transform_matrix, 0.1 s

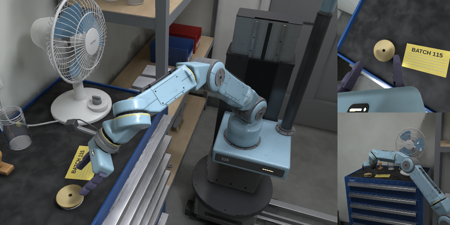R 709 -372 75, 42 -57 -71, -80 -59 0, 72. Base. Camera 1136 -8 668, -75 -24 -62, -32 95 2
matrix: 0.420 -0.804 0.421 0.709 -0.566 -0.595 -0.571 -0.372 0.709 0.002 -0.705 0.075; gripper: 0.072
base: 0.000 0.000 0.000

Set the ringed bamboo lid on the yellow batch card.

matrix: 0.420 -0.804 0.421 0.710 -0.567 -0.594 -0.571 -0.374 0.709 0.001 -0.705 0.064
